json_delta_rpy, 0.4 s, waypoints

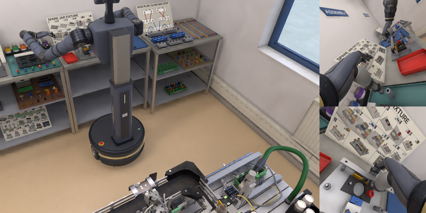R 525 19 101, 1 1 -100, 100 0 1, 12, tips 15 33 124, 23 60 125, 6 60 125, -10 43 56, -22 42 51. L 581 328 143, 15 -48 -86, -25 83 -50, 96, tips 15 12 123, 21 -106 124, 4 -106 125, -13 -107 122, -28 -104 102. Base. Camera -1597 701 1247, 61 -45 -65, -53 -84 8

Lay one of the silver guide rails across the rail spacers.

{"right": {"position": {"x": 1.4, "y": -0.4, "z": -2.3}, "rotation": {"roll": 0.1, "pitch": -0.1, "yaw": 0.2}, "grip": 0.00, "thumb": {"thumb_x": 2.2, "thumb_y": 24.5, "thumb_z": -9.6}, "index": {"index_x": -1.9, "index_y": -12.2, "index_z": -4.3}, "middle": {"middle_x": -0.8, "middle_y": -11.1, "middle_z": -4.8}, "ring": {"ring_x": -0.2, "ring_y": 0.3, "ring_z": -0.3}, "little": {"little_x": 0.4, "little_y": 0.0, "little_z": -0.1}}, "left": {"position": {"x": -0.1, "y": 0.0, "z": 0.0}}}
